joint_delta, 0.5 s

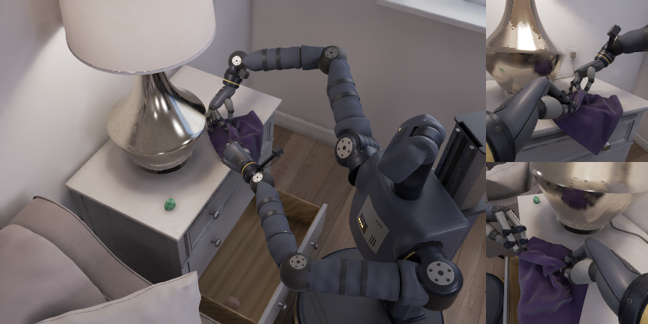R joints 32 110 -47 81 -28 67 150, 380 -557 767, -13 51 -85, 99 10 -10, 0, tips 18 43 123, 26 53 126, 5 44 123, -5 98 123, -27 74 109. L joints 85 -21 -94 74 23 -19 107, 375 -434 785, -24 -76 -60, -67 58 -46, 0, tips 14 -42 126, 25 -48 125, 6 -52 128, -10 -43 56, -22 -42 51. Torso joints 393. Camera 692 661 2007, -19 -63 -75, -96 28 1

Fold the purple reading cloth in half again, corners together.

R478458550445470577471500t501529484i492480491m499489493r498496501l500497500 L501499499498501501500500t506462481i492517491m498522487r499501500l501501500
